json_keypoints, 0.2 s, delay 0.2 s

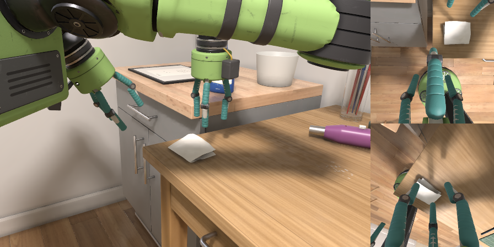R 372 -309 74, 6 1 -100, 46 -89 2, 59. L 307 -135 83, 37 -39 -84, -33 -90 27, 71. Camera -271 -408 286, 92 22 -33, 24 -97 1
{"right": {"points": [365.2, -310.3, 194.0, 353.7, -273.7, 73.6, 390.6, -344.0, 74.9]}, "left": {"points": [262.3, -88.0, 183.8, 291.6, -175.9, 94.9, 321.9, -93.4, 70.2]}}

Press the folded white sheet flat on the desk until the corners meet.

{"right": {"points": [341.0, -242.1, 164.5, 339.0, -216.1, 43.6, 359.0, -272.2, 45.9]}, "left": {"points": [266.9, -44.7, 190.7, 296.2, -131.9, 100.9, 326.7, -48.6, 77.0]}}
